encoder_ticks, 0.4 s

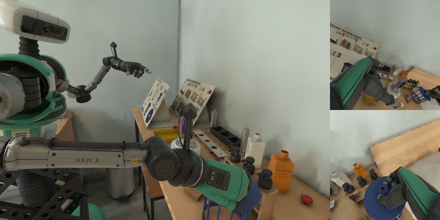R joints 91 106 -96 97 86 -20 67, 496 -587 161, 62 43 -66, 56 -83 -1, 16, tips 16 25 124, 16 66 125, 6 45 63, -10 43 56, -22 42 51. L joints 45 44 -18 128 -113 59 -99, 487 50 352, 5 -93 -37, -100 -5 -2, 72, tips 15 12 123, 15 -106 124, 6 -44 74, -10 -40 67, -21 -39 60. Torso joints 232. Camera 211 -812 442, 42 85 -31, 90 -44 0
3086,3255,955,3155,3023,1825,2815,16,16,25,124,16,66,125,6,45,63,-10,43,56,-22,42,51,2563,2546,1844,3500,765,2718,922,72,15,12,123,15,-106,124,6,-44,74,-10,-40,67,-21,-39,60,232

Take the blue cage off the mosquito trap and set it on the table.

3077,3250,943,3152,3014,1845,2825,1,18,45,118,18,47,119,6,45,63,-10,43,56,-21,41,51,2562,2546,1844,3500,765,2718,921,72,15,12,123,15,-106,124,6,-43,75,-10,-40,67,-21,-39,61,232
